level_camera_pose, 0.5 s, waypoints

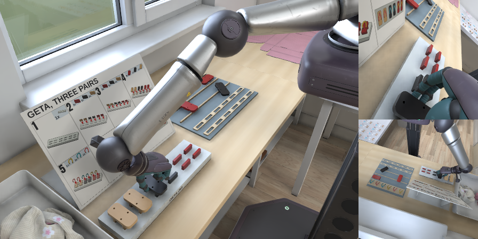R -75 653 557, 2 100 1, 61 -2 79, 34, tips 15 22 124, 23 70 125, 6 71 125, -10 43 56, -22 42 51. Base. Camera 703, 0 61 79, 100 0 0
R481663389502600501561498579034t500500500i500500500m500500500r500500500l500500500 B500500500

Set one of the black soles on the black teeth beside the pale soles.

R482657391501600501563499577041t501498500i500503500m500503500l501499500
